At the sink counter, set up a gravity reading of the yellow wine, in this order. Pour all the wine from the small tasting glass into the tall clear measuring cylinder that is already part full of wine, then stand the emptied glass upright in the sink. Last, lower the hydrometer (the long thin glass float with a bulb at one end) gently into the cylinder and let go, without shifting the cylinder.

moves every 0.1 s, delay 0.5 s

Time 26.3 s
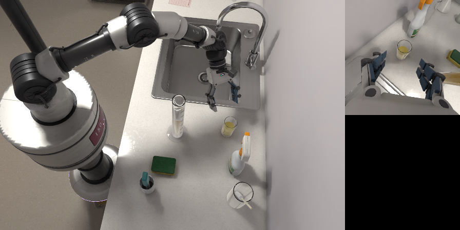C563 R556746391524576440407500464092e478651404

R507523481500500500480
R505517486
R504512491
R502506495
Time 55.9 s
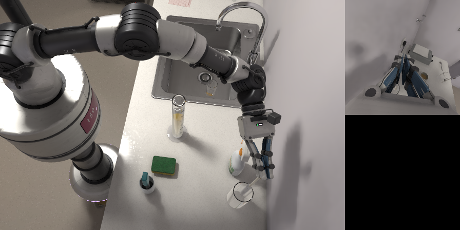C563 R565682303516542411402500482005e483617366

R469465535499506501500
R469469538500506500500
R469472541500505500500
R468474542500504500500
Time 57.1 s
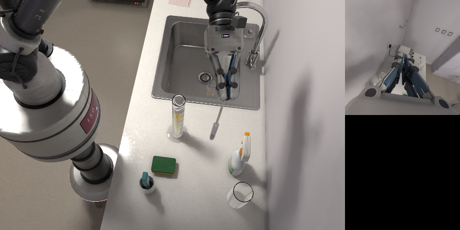C563 R533638341505541409400501495005e459578383

R475501535501502501500
R481503526501502501500
R487503517
R494502508
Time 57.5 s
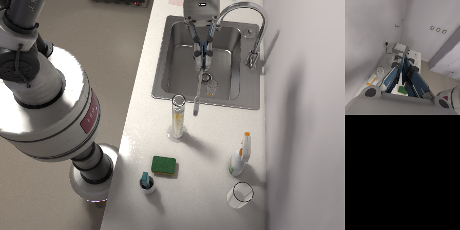C563 R519632359502541409400502499005e450572390

hold
hold
R500500500
hold
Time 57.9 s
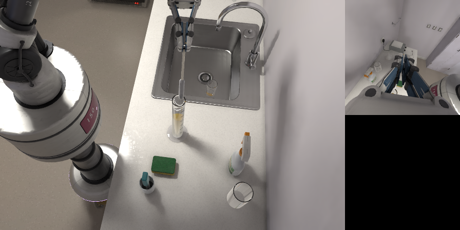C563 R509632373499542409400501501005e445570396

R500503501
R501507501
R501514501
R500522501
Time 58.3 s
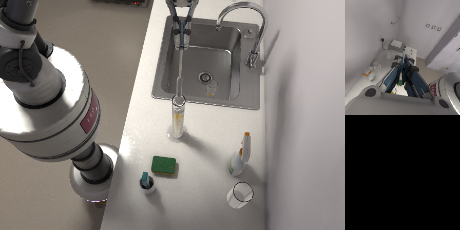C563 R508633374499542409400500502005e444570397

R500530501
R500535501
R500538500
R500540500
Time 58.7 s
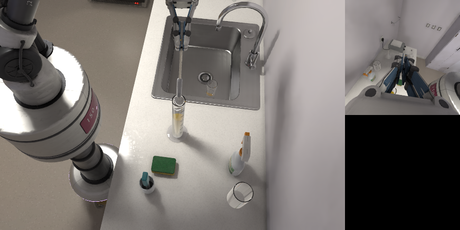C563 R508634374499542409400500502005e445571397

R500540501
R500540501
R500540500
R501540499
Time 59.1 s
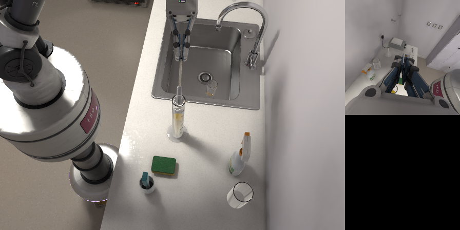C563 R508647374499542409400500502005e449574399

R501540500
R500540501
R499540501
R499539500
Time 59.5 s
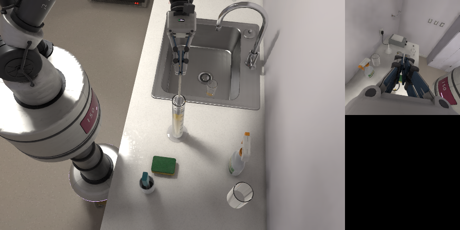C563 R508664375499542409400500502005e455581403

R499535500
R499529500
R500522500
R500517500
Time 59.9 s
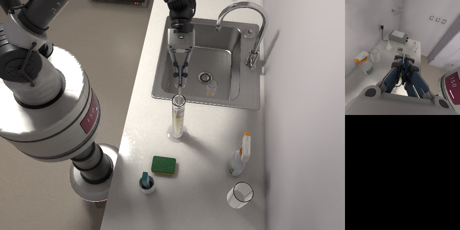C563 R508681375499542409400500502005e462591406

R500513500
R500512500
R500512500
R500511500
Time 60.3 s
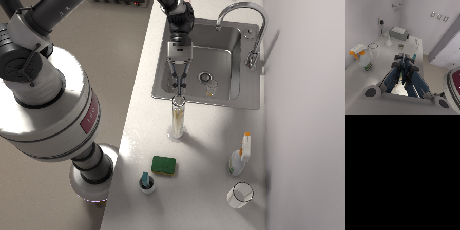C563 R508695375499542409400500502005e467600409

R500508500
hold
hold
hold
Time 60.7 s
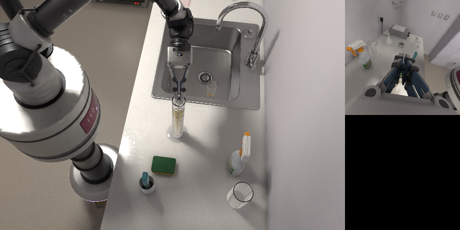C563 R508701375499542409400500502005e469605410

hold
hold
hold
R500500500500500500514
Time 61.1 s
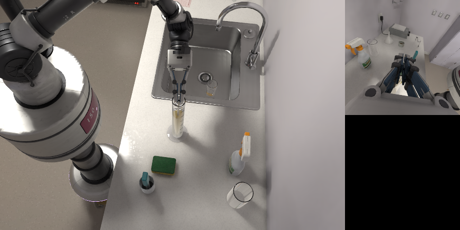C563 R508703375499542409400500502005e470607411

R500500500500500500504
hold
hold
hold
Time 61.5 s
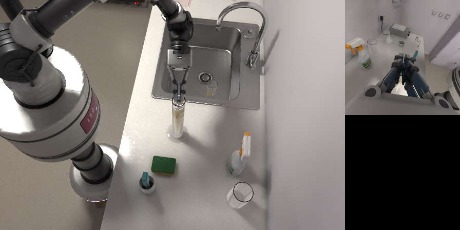C563 R508703375499542409400500502005e470607411

hold
R500498501
R500492502
R501485507500500500540
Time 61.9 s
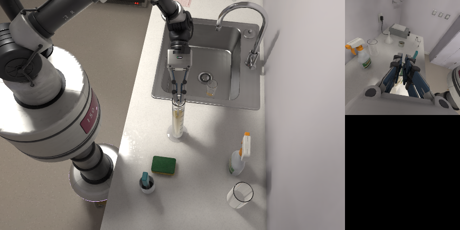C563 R508703375499542409400500502010e470607411

R500478515500500500540
R501473527500500500540
R501472539500500500540
R501475545500500500535
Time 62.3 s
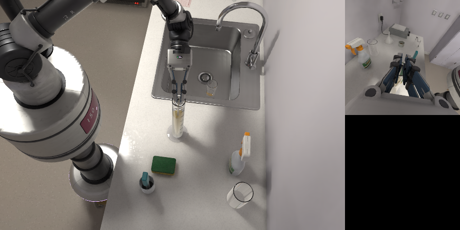C563 R508702375499542409400500502010e470607411

R501480542
R502486535
R501492524
R501496515
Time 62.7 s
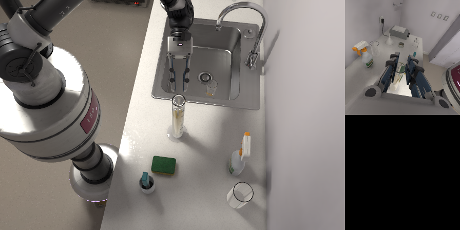C563 R508693383499542409400500501030e467602413

R500498506
hold
R500500500
hold
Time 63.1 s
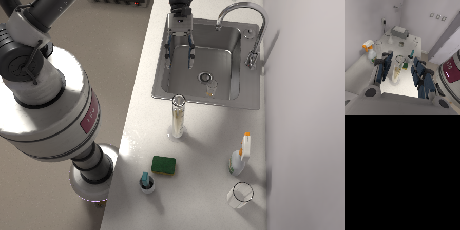C563 R509685399499542409400500501060e462602420

hold
hold
hold
hold
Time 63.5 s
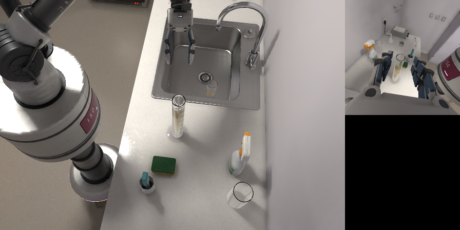C563 R509684402499542409400500501060e461603421

hold
hold
hold
hold
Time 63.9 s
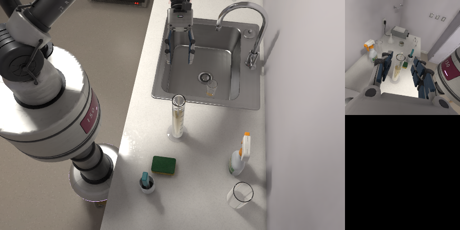C563 R509684402499542409400500501060e461603421

hold
hold
hold
hold
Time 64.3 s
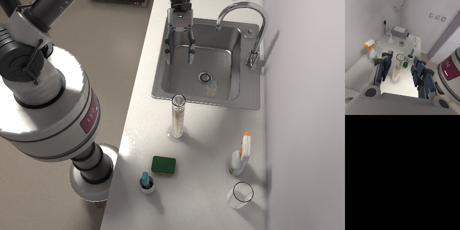C563 R509684402499542409400500501060e461603421

hold
hold
hold
hold
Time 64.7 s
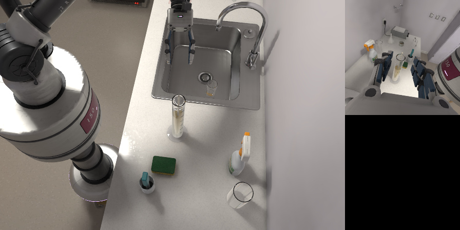C563 R509684402499542409400500501060e461603421

hold
hold
hold
hold
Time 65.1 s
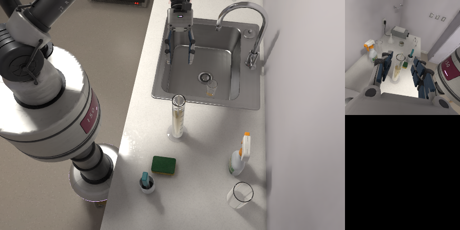C563 R509684402499542409400500501060e461603421

hold
hold
hold
hold
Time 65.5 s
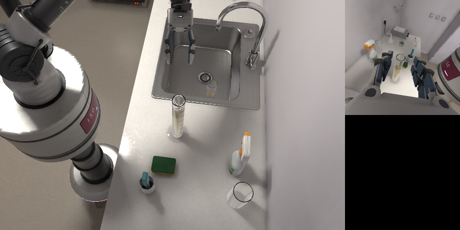C563 R509684402499542409400500501060e461603421

hold
hold
hold
hold
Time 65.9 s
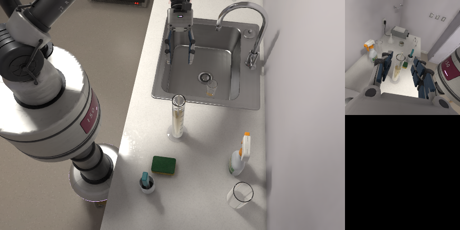C563 R509684402499542409400500501060e461603421

hold
hold
hold
hold
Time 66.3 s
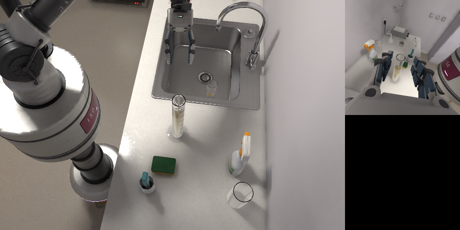C563 R509684402499542409400500501060e461603421

done
